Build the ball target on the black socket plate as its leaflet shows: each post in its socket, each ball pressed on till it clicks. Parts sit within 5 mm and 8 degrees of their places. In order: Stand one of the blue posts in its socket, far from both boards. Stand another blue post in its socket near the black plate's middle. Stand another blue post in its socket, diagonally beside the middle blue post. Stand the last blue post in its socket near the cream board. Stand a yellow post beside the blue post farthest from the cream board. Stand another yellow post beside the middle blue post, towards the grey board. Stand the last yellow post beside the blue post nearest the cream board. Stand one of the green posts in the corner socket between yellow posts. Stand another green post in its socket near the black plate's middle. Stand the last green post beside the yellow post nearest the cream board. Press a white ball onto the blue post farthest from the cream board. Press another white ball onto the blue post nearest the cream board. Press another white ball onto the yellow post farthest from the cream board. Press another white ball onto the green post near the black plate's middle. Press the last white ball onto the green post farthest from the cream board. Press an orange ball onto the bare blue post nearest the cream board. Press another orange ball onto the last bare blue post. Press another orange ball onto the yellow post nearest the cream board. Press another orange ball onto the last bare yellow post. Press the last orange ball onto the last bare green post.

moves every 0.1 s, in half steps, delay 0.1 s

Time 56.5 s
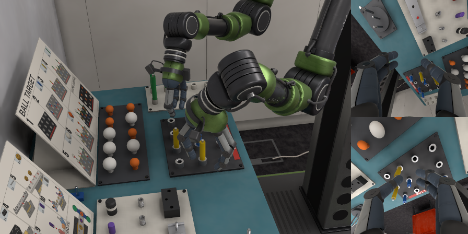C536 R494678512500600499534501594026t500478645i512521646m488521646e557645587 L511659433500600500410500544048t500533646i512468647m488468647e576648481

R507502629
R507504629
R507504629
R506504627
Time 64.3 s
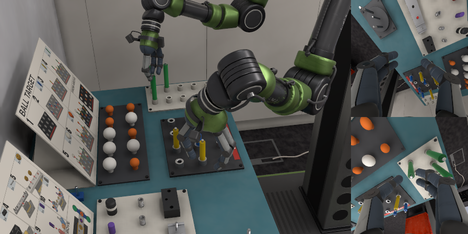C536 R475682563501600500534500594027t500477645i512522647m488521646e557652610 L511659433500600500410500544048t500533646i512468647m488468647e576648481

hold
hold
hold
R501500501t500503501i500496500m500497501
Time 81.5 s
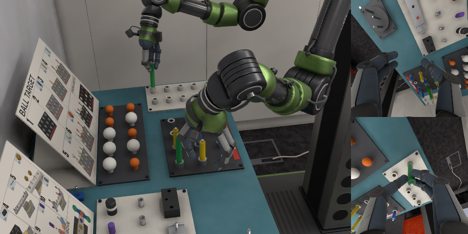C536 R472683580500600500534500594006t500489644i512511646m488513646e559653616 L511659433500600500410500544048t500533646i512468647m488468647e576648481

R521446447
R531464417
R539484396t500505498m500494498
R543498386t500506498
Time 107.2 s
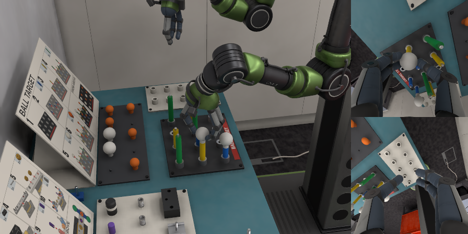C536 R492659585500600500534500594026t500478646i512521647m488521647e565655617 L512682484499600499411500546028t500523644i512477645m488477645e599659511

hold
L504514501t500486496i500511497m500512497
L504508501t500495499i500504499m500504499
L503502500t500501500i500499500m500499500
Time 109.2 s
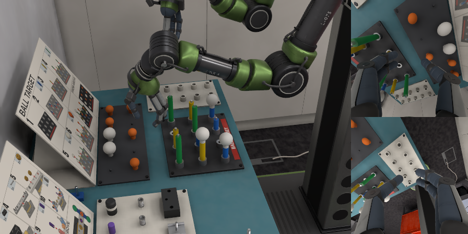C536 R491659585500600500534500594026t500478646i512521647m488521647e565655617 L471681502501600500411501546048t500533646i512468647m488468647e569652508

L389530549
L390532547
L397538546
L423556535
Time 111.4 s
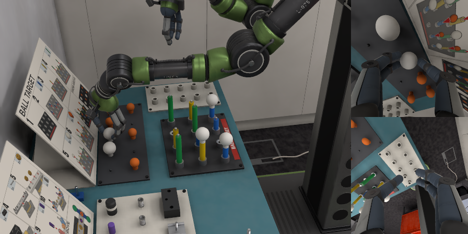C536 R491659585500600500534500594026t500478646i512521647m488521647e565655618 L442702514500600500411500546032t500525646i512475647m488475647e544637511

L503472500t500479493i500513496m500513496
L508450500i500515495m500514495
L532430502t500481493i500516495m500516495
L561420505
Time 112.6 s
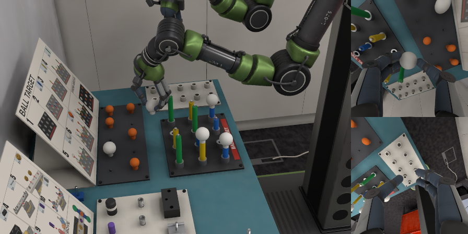C536 R491659585500600500534500594026t500478646i512521647m488521647e565655618 L479677516499600500411499546029t500522645i512476646m488476646e575654513

L627458505
L616464505
L585486505
L552508502
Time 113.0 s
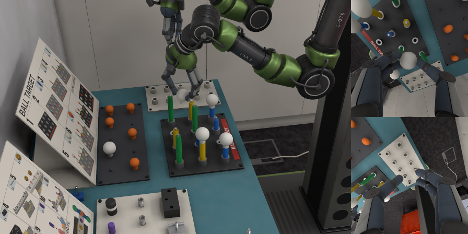C536 R491659585500600500534500594026t500478646i512521647m488521647e565655618 L501669517499600500411499546029t500522645i512476646m488476646e591658513

L524516502
hold
hold
hold
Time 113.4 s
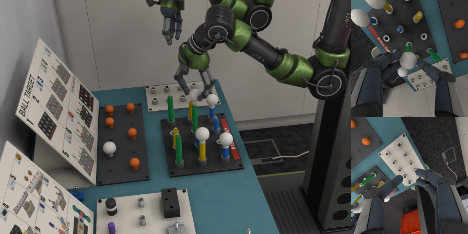C536 R491659585500600500534500594026t500478646i512521647m488521647e565655617 L508671517500600500411500546029t500522645i512476646m488476646e598659514

hold
L501500501
L501504501
L501514501
L501524501
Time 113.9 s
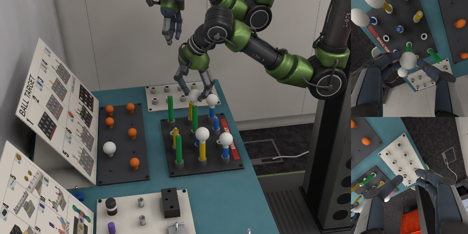C536 R491659585500600500534500594026t500478646i512521647m488521647e565655617 L508672517500600500411500546029t500522645i512476646m488476646e598659514

L501530501
L503528500
L503524500
L503522500
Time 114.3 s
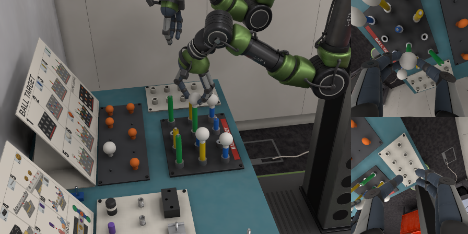C536 R492659585500600500534500594026t500478646i512521647m488521647e565655617 L508675517499600500411500546029t500522644i512476646m488476646e600659514

hold
hold
hold
L504514499t500486495i500512497m500512497
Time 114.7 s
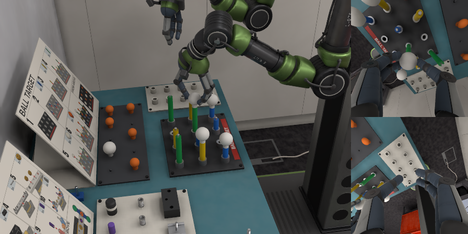C536 R491659585500600500534500594026t500478646i512521647m488521647e565655617 L507675517499600500411500546029t500522644i512476646m488476646e600659514

L506508500t500495499i500504499m500504499
L503502500t500501500i500499500m500499500
L503496500t500502500i500498500m500498500
L503492500t500503500i500497500m500497500
L503486500t500504500i500496500m500496500
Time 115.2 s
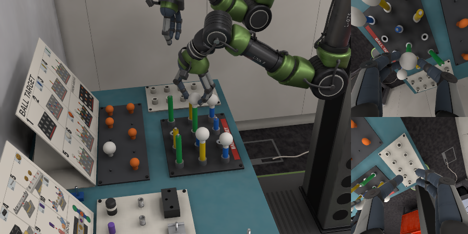C536 R491659585500600500534500594026t500478646i512521647m488521647e565655617 L507675517500600500411500546033t500525644i512474646m488474646e599659514

L503470500t500508501i500494501m500494501
L497456500
L469452491
L435462479
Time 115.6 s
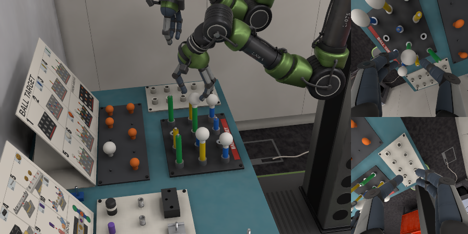C536 R491659585500600500534500594026t500478646i512521647m488521647e565655617 L507669517500600500411500546046t500532645i512469647m488469647e597659514

L406490468
L390518464
L385536461
L383542462
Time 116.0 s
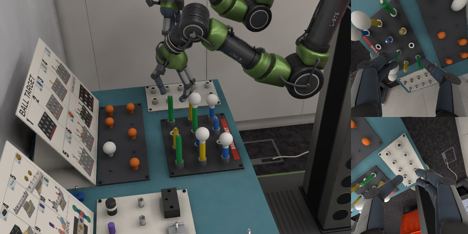C536 R491659585500600500534500594026t500478646i512521647m488521647e565655617 L490668512501600500411501546048t500533645i512468647m488468647e582656512

L382544461
L382544461
L382546461
L382546461
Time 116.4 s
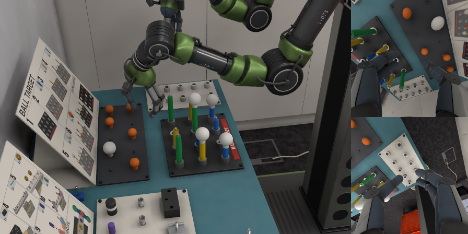C536 R491659585500600500534500594026t500478646i512521647m488521647e565655617 L469676505501600500411501546048t500533645i512468647m488468647e566651509

L386552462
L395560465
L424576476
L455588485
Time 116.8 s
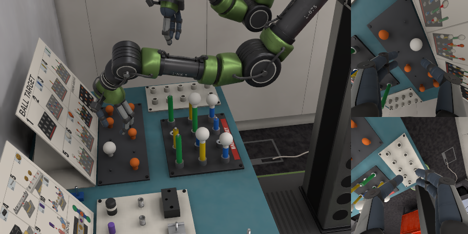C536 R491659585500600500534500594026t500478646i512521647m488521647e565655618 L448686498501600500411501546048t500533645i512468647m488468647e550641505

L483582494
L496562499
L503536500
hold
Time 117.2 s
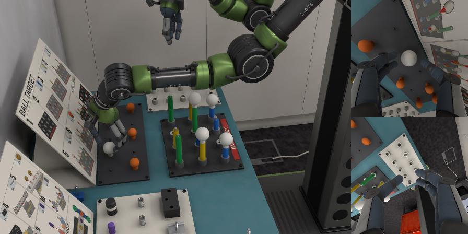C536 R491659585500600500534500594026t500478646i512521647m488521647e565655618 L444700497501600500411501546048t500533645i512468647m488468647e545637504

L503504500
hold
hold
L503500503t500496501i500505500m500505500
Lt500489501i500511500m500511500
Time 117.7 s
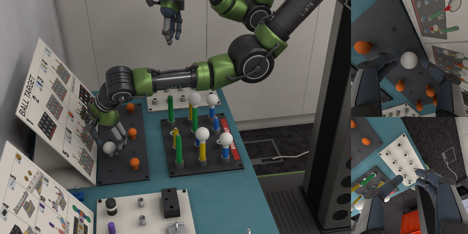C536 R491659585500600500534500594026t500478646i512521647m488521647e565655618 L444701497500600500411500546048t500533645i512468647m488468647e545637504

L503502503t500495499i500504499m500505499
Lt500497500i500503500m500503500
L501502501t500496499i500503499m500503499
Lt500487497i500509498m500509498
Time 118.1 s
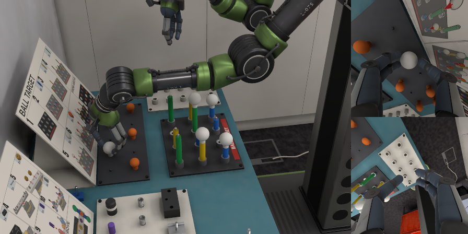C536 R491659585500600500534500594026t500478646i512521647m488521647e565655618 L444702497500600500411500546034t500526645i512474646m488475646e545637504

L503496500t500481493i500515496m500514496
L503490500t500480492i500516495m500516495
L503474500i500517495m500516495
L506458500
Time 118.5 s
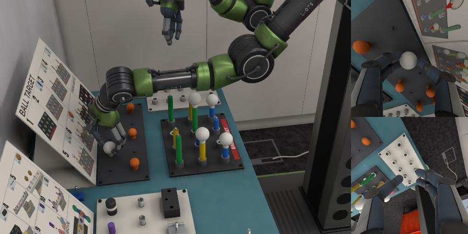C536 R491659585500600500534500594026t500478646i512521647m488521647e565655618 L444701497500600500411500546029t500522644i512476646m488476646e545637504

L520436495
L538424491
L565424481
L588436476
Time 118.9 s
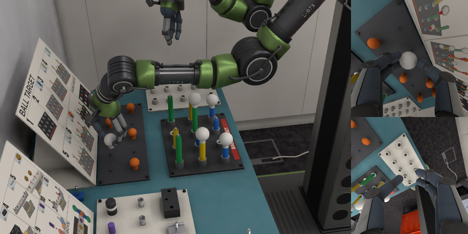C536 R491659585500600500534500594026t500478646i512521647m488521647e565655618 L447692496500600500411500546029t500522644i512476646m488476646e548640504

L604446472
L608450471
L608452471
L608452471
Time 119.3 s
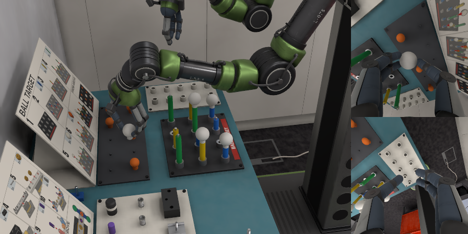C536 R491659585500600500534500594026t500478646i512521647m488521647e565655618 L463681492499600500411499546029t500522644i512476646m488476646e561648504

L609454472
L608454471
L604456472
L592464475
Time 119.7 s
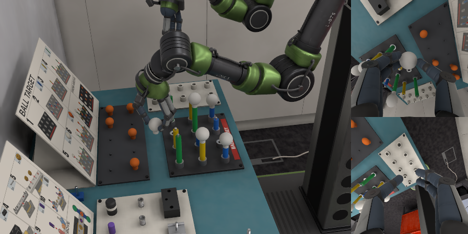C536 R491659585500600500534500594026t500478646i512521647m488521647e565655618 L482673486499600500411499546029t500522644i512476646m488476646e573653504

L564486483
L537510492
L514516497
hold
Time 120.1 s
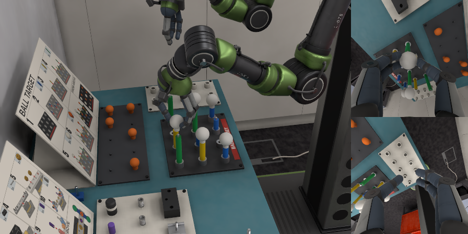C536 R491659585500600500534500594026t500478646i512521647m488521647e565655618 L495669483499600500411499546029t500522644i512476646m488476646e581655504

hold
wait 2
L503500500
L503504500
L503514500t500483494m500517494
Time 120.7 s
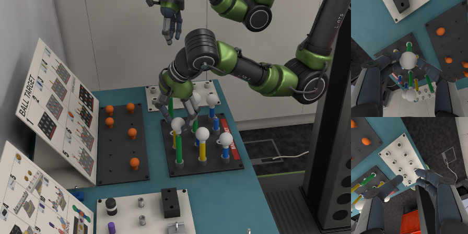C536 R491659585500600500534500594026t500478646i512521647m488521647e565655618 L495671483500600500411500546029t500522644i512476646m488476646e581656504

L503522500
L503528500
L503528500
L501522501
